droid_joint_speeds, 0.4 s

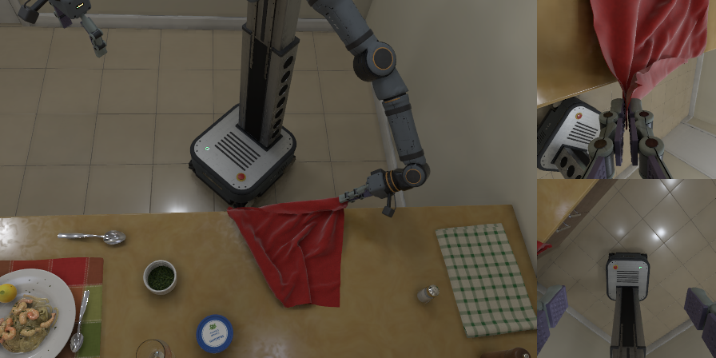R joints 106 -23 11 7 -115 25, 606 27 526, 0 0 -100, 0 -100 0, 106. L joints -14 63 28 132 -82 -35, 269 637 74, 49 -50 -71, 51 -50 70, 3. Torso joints 928. Camera 918 759 1295, -39 -24 -89, -66 75 8

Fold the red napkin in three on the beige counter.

[0.00, 0.00, 0.00, 0.00, 0.00, 0.00, 0.00, 0.00, -0.01, -0.02, 0.00, 0.00, -0.02, 0.99, 0.000]
